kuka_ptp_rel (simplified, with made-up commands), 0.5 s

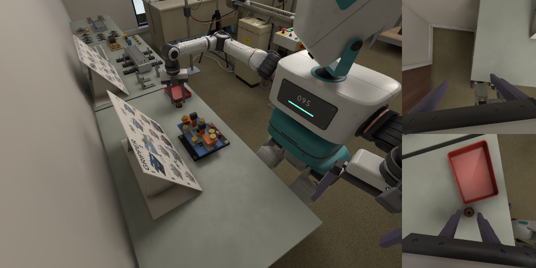R joints 133 85 -126 96 94 -97 125, 386 -514 39, 0 0 -100, -91 42 0, 50. L joints 136 62 -100 111 -58 110 -114, 346 293 207, 0 0 -100, 23 -97 0, 128. Torso joints 263. Base. Camera 684 266 651, -32 -60 -73, -85 52 -5

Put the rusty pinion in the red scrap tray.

R: PTP_REL {A1 -2.06, A2 0.68, A3 -0.64, A4 0.77, A5 -0.85, A6 2.62, A7 0.15}
